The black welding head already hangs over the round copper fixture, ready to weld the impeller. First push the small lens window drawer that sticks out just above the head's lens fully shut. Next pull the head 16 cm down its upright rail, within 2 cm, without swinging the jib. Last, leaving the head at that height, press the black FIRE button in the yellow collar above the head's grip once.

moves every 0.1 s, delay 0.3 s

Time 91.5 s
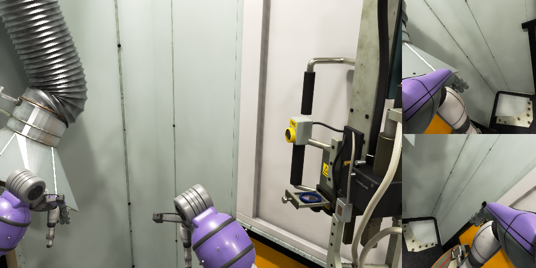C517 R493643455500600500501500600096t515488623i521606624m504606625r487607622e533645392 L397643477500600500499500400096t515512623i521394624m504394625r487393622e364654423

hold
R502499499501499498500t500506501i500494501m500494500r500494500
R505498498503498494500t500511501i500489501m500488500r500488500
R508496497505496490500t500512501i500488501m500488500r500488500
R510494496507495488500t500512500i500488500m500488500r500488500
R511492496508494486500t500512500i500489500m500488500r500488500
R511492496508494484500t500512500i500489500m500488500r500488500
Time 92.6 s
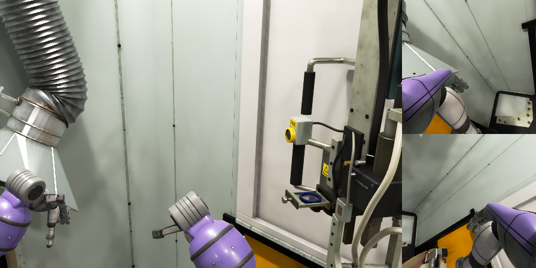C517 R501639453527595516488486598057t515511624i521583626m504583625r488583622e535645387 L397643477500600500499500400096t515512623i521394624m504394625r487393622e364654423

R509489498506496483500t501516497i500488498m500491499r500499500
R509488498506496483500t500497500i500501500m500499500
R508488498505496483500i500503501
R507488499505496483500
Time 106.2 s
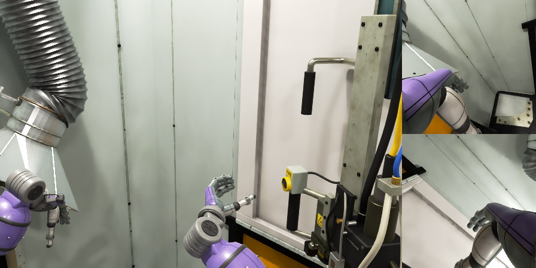C517 R527608473581484556443500582070t515504624i521589626m504590625r488589622e547655386 L397643477500600500499500400096t515512623i521394624m504394625r487393622e364654423

hold
hold
hold
hold
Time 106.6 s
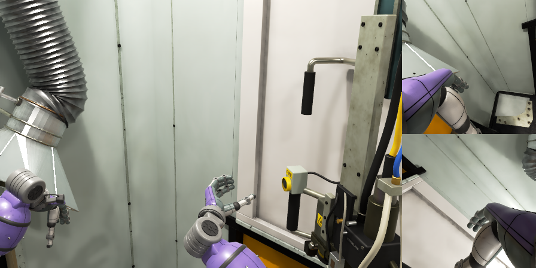C517 R527608473581484556443500582070t515504624i521589626m504590625r488589622e547655386 L397643477500600500499500400096t515512623i521394624m504394625r487393622e364654423

done
